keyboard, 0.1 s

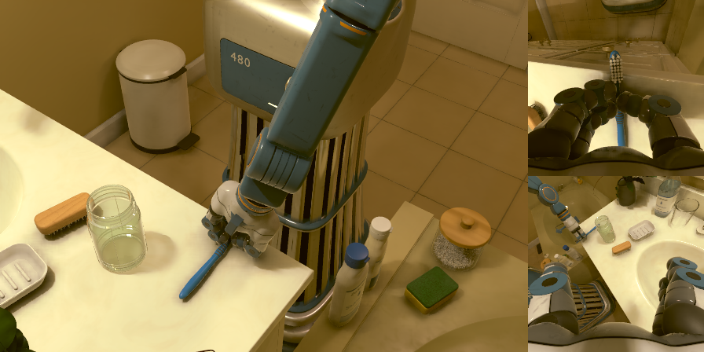R -410 443 805, 40 57 -71, -92 27 -30, 115, tips 0 -72 116, 15 70 117, -15 70 117. L -33 715 581, -30 93 20, 78 36 -51, 0, tips 0 12 107, 15 -9 111, -15 -9 111. Camera 733, 2 71 70, 100 -2 0

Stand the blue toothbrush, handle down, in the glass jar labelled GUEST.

L> r2 thumb 0 -1 0 index 1 1 0
